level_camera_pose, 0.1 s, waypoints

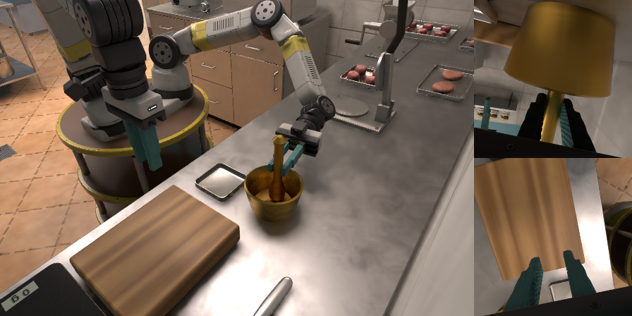R -188 366 480, 0 100 0, -77 0 64, 31. L 77 469 563, -52 6 -85, 86 0 -52, 21. Camera 578, -3 61 79, 100 4 0
R453592370500600500423500564031 L519617391448506415586500448021

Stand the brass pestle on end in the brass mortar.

R453592370500600500424500565031 L519617391449506414586500449036
